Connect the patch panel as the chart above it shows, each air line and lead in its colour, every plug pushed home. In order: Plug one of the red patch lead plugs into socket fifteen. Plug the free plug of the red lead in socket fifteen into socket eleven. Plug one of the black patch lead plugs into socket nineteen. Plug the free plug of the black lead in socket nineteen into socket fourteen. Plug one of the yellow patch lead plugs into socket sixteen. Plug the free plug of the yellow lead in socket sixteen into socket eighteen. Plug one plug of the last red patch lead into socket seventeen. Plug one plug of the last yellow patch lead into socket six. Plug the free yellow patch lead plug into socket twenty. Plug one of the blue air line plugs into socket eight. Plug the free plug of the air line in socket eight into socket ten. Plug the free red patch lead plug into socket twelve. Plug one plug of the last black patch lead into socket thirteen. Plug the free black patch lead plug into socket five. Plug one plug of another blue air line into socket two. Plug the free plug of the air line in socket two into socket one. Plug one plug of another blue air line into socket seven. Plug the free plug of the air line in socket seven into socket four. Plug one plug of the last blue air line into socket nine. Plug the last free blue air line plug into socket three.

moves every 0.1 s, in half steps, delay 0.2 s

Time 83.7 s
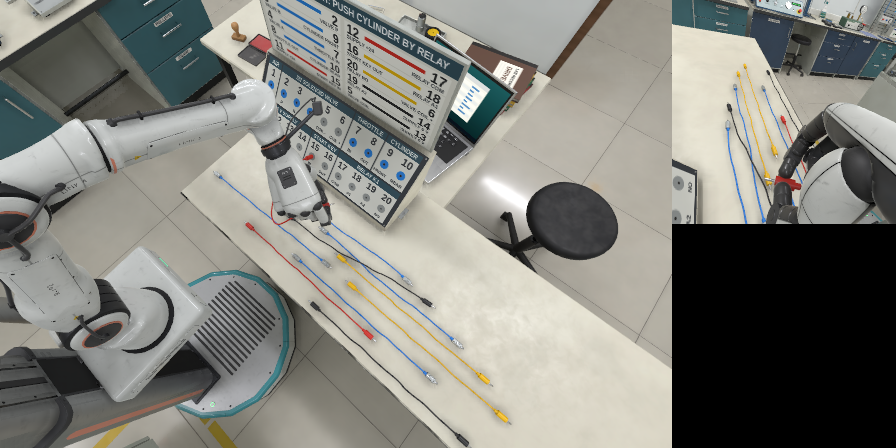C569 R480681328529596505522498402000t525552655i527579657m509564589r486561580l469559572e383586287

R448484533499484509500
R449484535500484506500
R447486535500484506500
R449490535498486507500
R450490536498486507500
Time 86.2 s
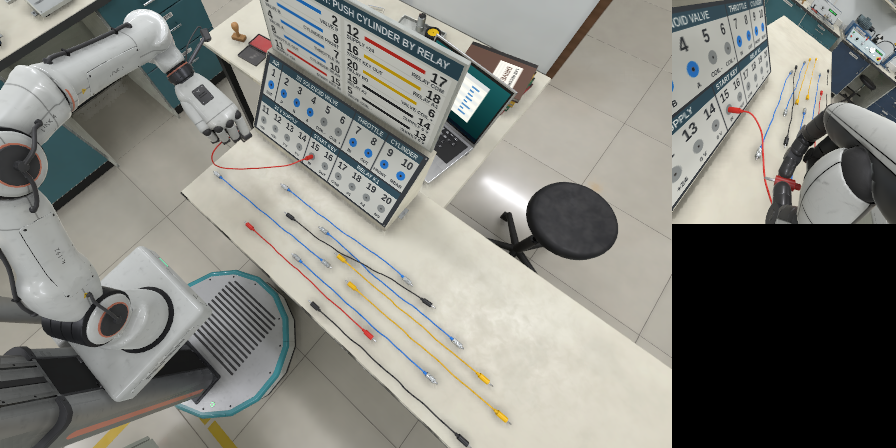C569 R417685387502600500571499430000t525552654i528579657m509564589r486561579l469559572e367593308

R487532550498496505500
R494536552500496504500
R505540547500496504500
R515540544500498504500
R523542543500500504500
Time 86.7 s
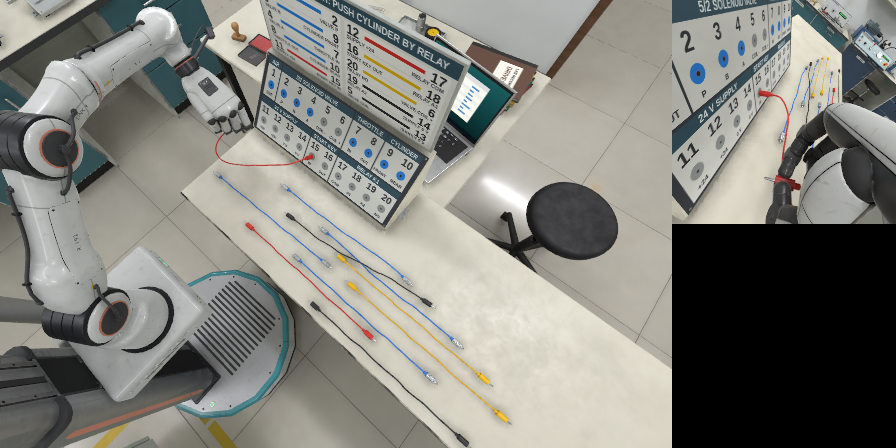C569 R413695402498600497574499433000t525552655i528579657m509564589r486561580l469559572e368604322

R526540539499500503500
R524532529
R517518517501498502500
R508506505
Rt502513494i501488493
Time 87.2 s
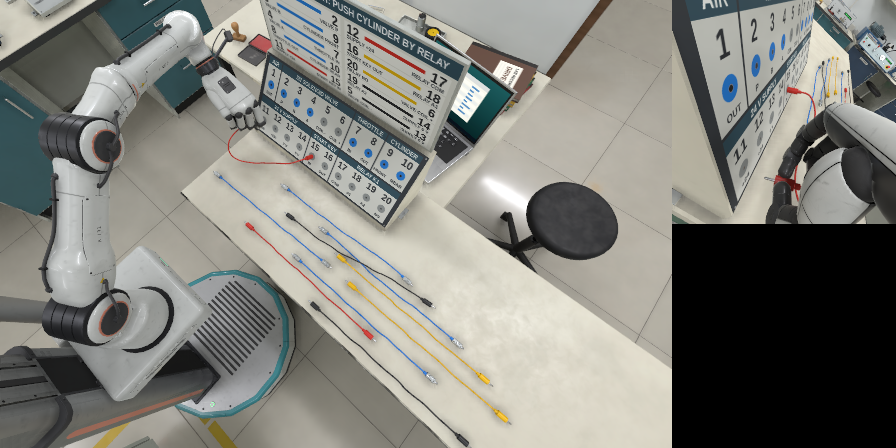C569 R418705412495600494575499433000t525552655i528579657m509564589r486561580l469559572e372620334

Rt502508496i500492495l500501499
R499496498502500499500t501506497i499494497
hold
Rt501507497l501500500
R501498497
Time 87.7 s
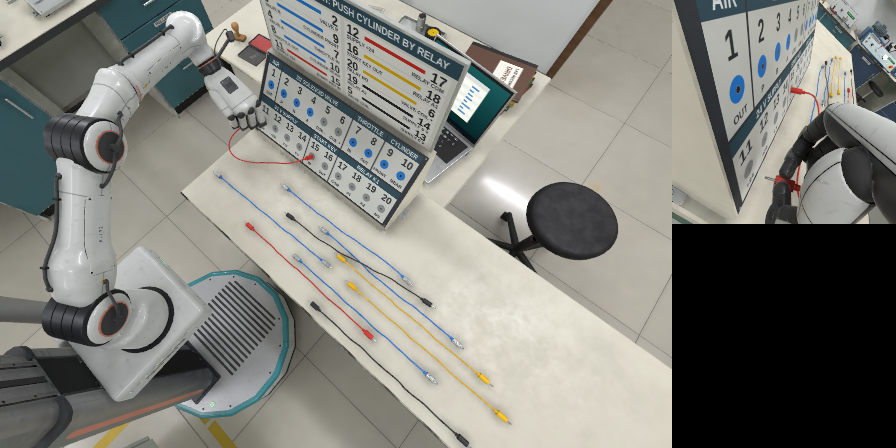C569 R418706413495600495575500434000t526552655i526579657m509564589r486561579l468560571e372621335

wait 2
R504500499
R507502502
R508504505
R511504506
R511504506
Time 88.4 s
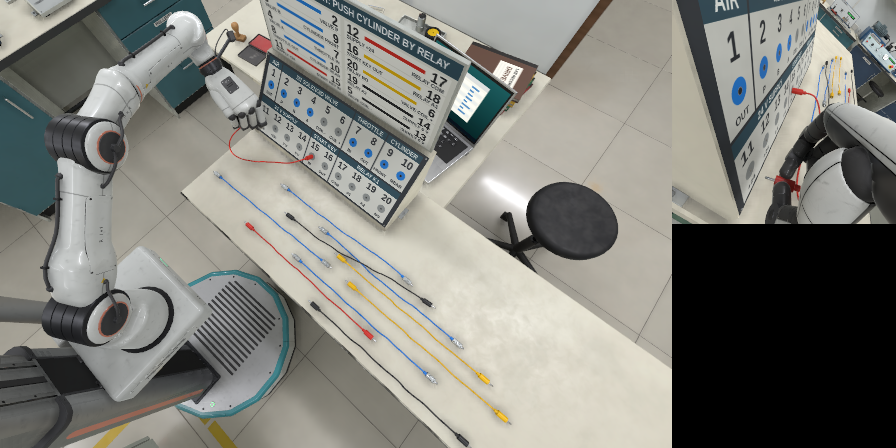C569 R419707414495600495575500434000t526552655i526579657m509564589r486561579l469560572e373623336

R510504505499500503500
R510504503
R507502502
hold
hold
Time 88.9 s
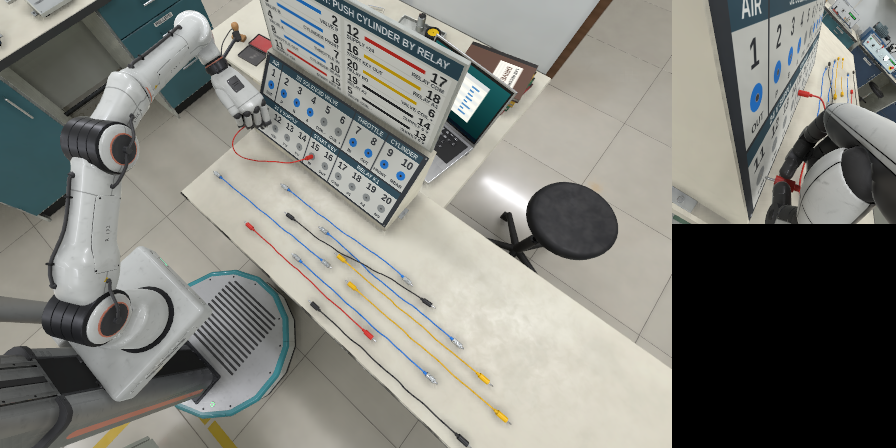C569 R422708416494600494575500434000t526552655i526579657m509564589r486561579l469560572e375627338

R501498497
hold
R503498497
R503498497
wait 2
Rt500508497i501492496l500499501
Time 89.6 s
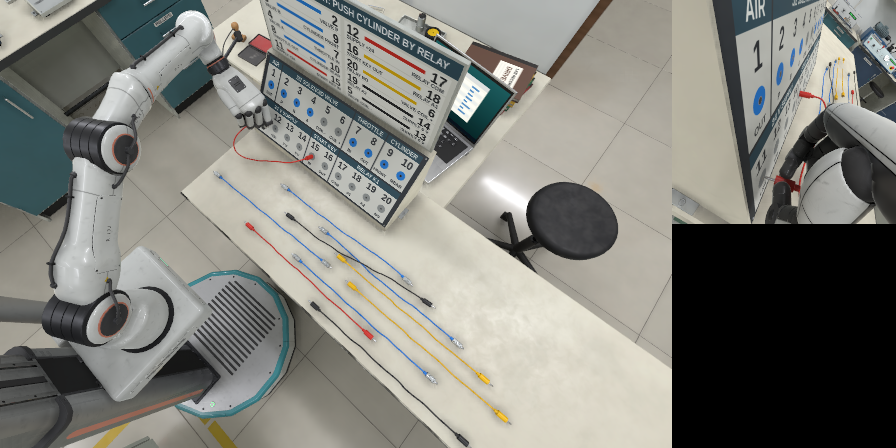C569 R423708416494600494575500434000t526552655i526579657m509564589r486561579l469560572e375627338

R499498498t500510495i502489494
R497498499t501511495
R498500501i502489494
hold
hold
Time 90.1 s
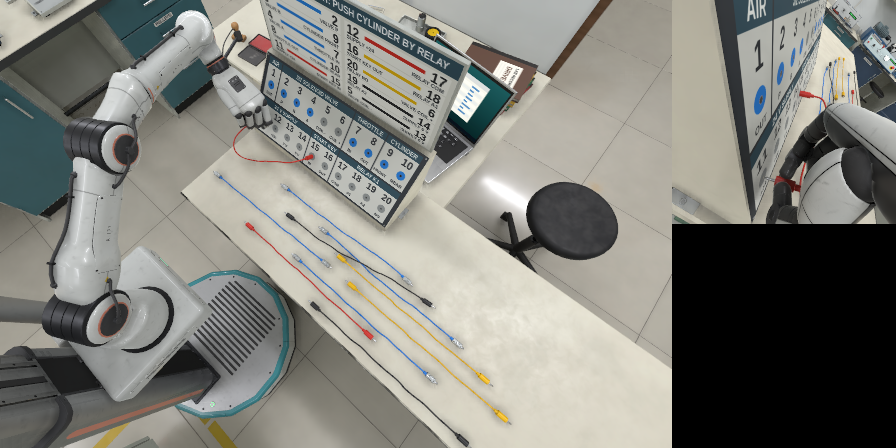C569 R422709416494600494575500434000t525552655i526579657m509564589r486561579l468559572e375628338

R499498498
R500498500
hold
R501500497
R503500497
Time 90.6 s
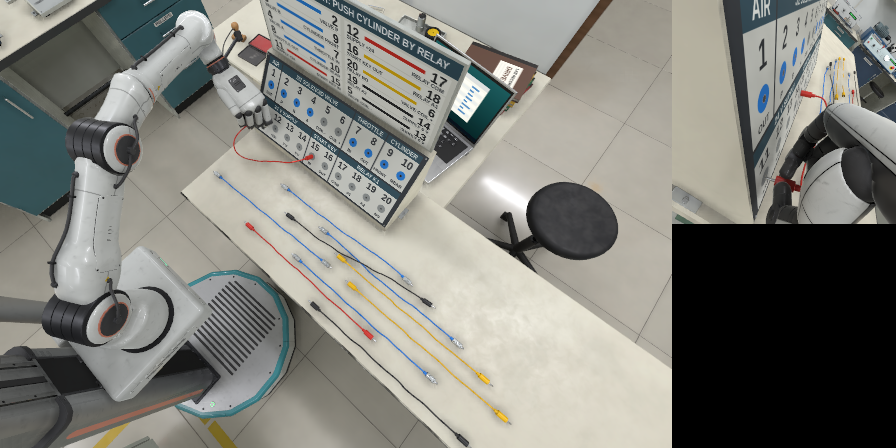C569 R422709417494600494575500434000t525552655i526579657m509564589r486561579l468559572e375629339

hold
R502498499
hold
hold
hold
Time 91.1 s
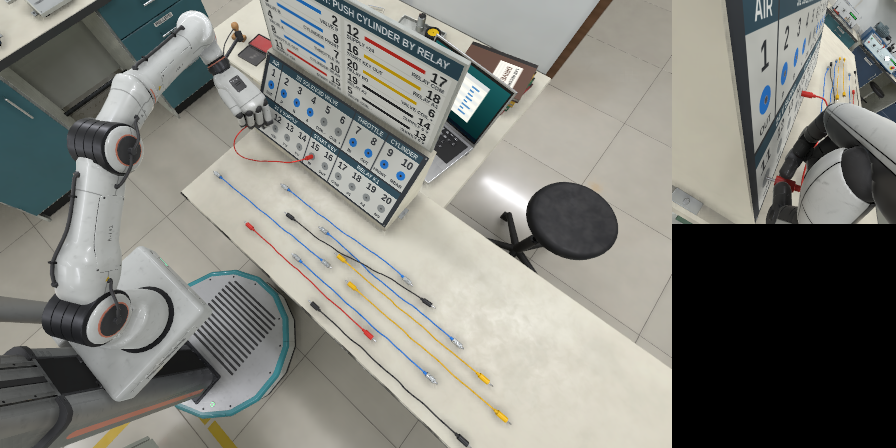C569 R423709417494600494575500434000t525552655i526579657m509564589r486561579l468559572e375629339

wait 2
R497498499
hold
R499498496
Rt501514494i503486492
Rt501513494i503487493l501501500
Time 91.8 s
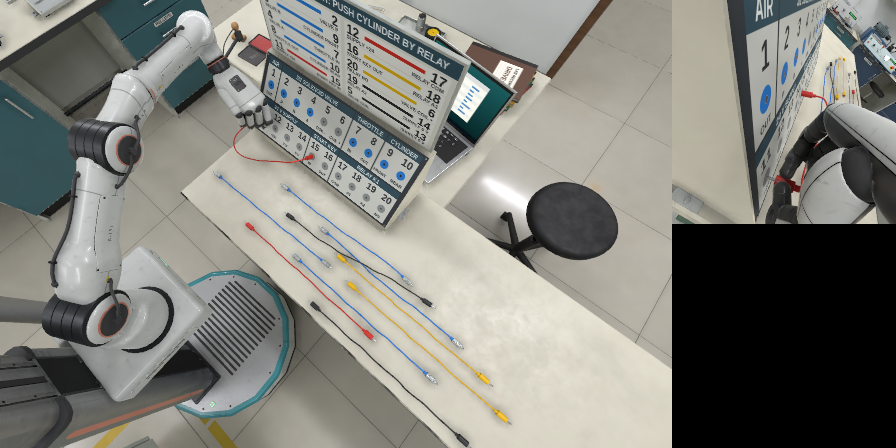C569 R422709417494600494575500434000t525552655i526579657m509564589r486561579l468559572e375629339

Rt500511495i502489494
R502498499t501512494i502487493
Rt501514493i502485491
R504498499t501511495i502488494
R504498500
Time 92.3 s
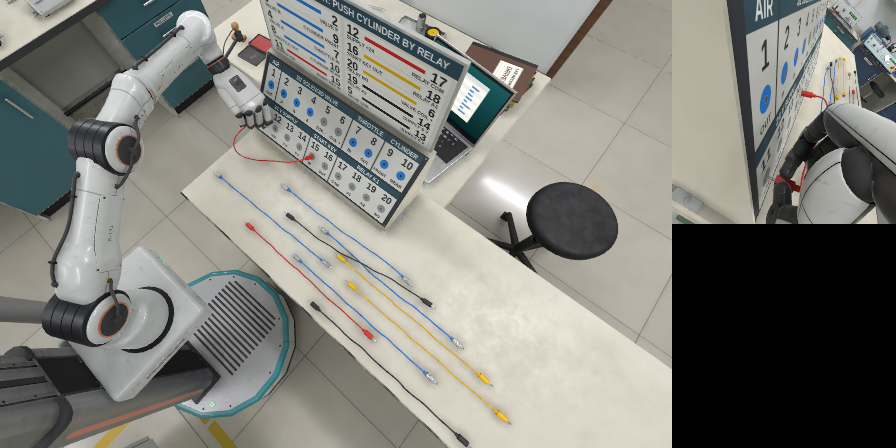C569 R423709417494600494575500434000t525553655i526579657m509564589r486561579l469560572e375629339

R504500500t501513494i503486492
R504500500t502516492i504484490
R504500500t502518491i504482489
R503500503t503520489i501479486
R501502502500500500500t505522488i498478485
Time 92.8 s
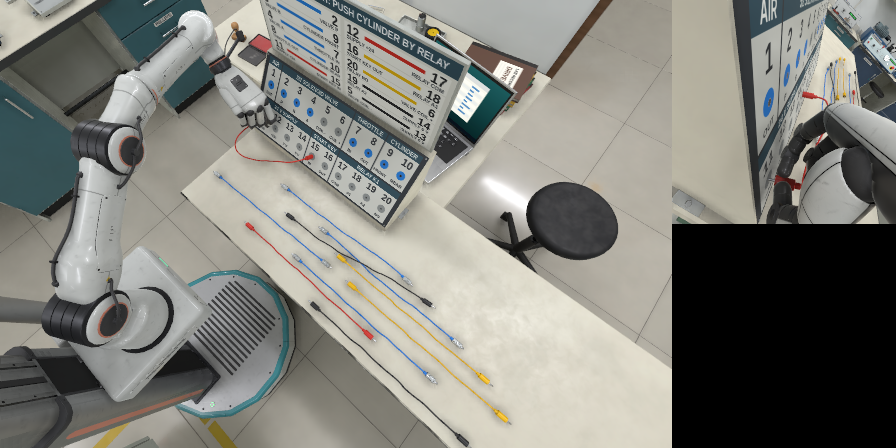C569 R424709417494600494575500434000t524553655i534579657m509564589r486561579l469560572e375630339

R502502499t506524487i504476484
R504502499
R504504500t507523487
R505504502
R505504502
